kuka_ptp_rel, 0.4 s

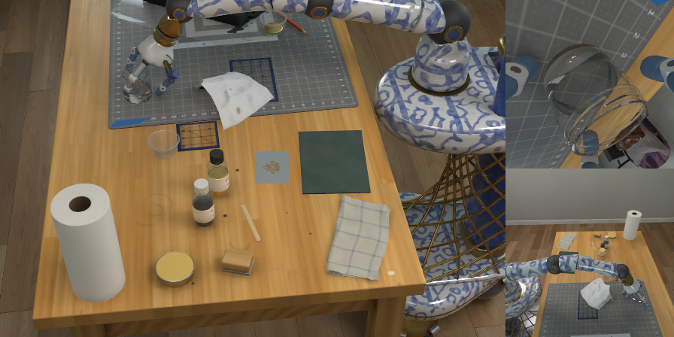R joints -1 67 -18 34 20 51 -6, 833 -49 46, 50 -2 -87, 86 -7 50, 95, tips 0 -56 146, 48 28 146, -48 28 147. Torso joints 526. Camera 700 1675 1353, -6 -72 -69, -99 11 -3

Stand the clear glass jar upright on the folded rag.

PTP_REL {A1 -0.01, A2 -0.03, A3 0.00, A4 0.05, A5 0.00, A6 -0.02, A7 -0.01}
GRIP(65.2)
SET_thumb({thumb_x 0.0, thumb_y 14.4, thumb_z -4.4})
SET_index({index_x -13.3, index_y -7.9, index_z -6.6})
SET_middle({middle_x 14.0, middle_y -7.7, middle_z -6.1})
